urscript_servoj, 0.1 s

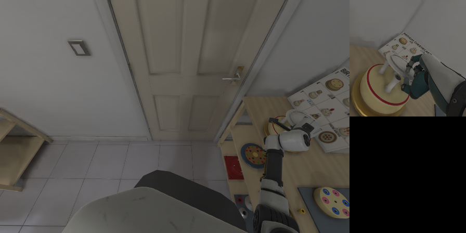R joints 17 14 79 -40 -41 57, 597 -422 145, 46 -33 -82, 66 -49 57, 5, tips 19 32 106, 23 60 110, 6 45 63, -10 43 56, -22 42 51. Torso joints 462. Base. Camera 60 23 696, 55 22 -80, 37 -93 0
servoj([0.2913, 0.2376, 1.3829, -0.6919, -0.7149, 0.9904])
rq_move(241)
set_thumb([0.019, 0.032, 0.106])
set_index([0.023, 0.060, 0.110])
set_middle([0.006, 0.045, 0.063])
set_ring([-0.010, 0.043, 0.056])
set_little([-0.022, 0.042, 0.051])
set_torso([0.462])
set_base([0.000, 0.000, 0.0000])

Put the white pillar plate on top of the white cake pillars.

servoj([0.2894, 0.2365, 1.3764, -0.7139, -0.7092, 1.0076])
rq_move(255)
set_thumb([0.022, 0.042, 0.103])
set_index([0.021, 0.045, 0.099])
set_ring([-0.010, 0.044, 0.056])
set_base([0.000, 0.000, 0.0004])
